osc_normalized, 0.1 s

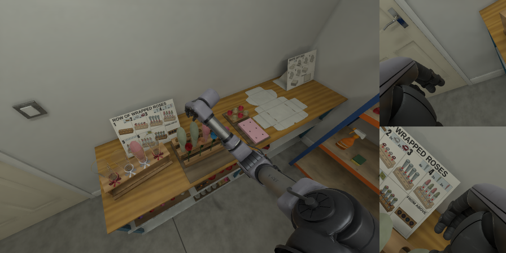R 564 -467 333, -2 0 -100, 98 -22 -2, 23, tips 15 28 124, 22 66 126, 5 65 125, -11 40 66, -27 38 59. L 475 358 253, 0 0 -100, -100 0 0, 96, tips 15 12 123, 26 -105 124, 5 -106 125, -16 -106 122, -40 -102 103. Base. Head -48 52. Camera 210 -56 944, 41 -46 -79, -74 -67 0

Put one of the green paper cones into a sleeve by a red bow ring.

[-0.003, -0.007, -0.042, 0.000, 0.000, 0.000, 0.52, 0.000, 0.000, 0.000, 0.000, 0.000, 0.000, 0.000, 0.000, 0.000, 0.000, 0.000, 0.000, 0.000, 0.000, 0.000, 0.000, 0.000, 0.000, 0.000, 0.000, 0.000, -1.00, 0.000, 0.000, 0.000, 0.000, 0.000, 0.000, 0.000, 0.000, 0.000, 0.000, 0.000, 0.000, 0.000, 0.000, 0.000, 0.000, 0.000, 0.000, 0.000, 0.000]
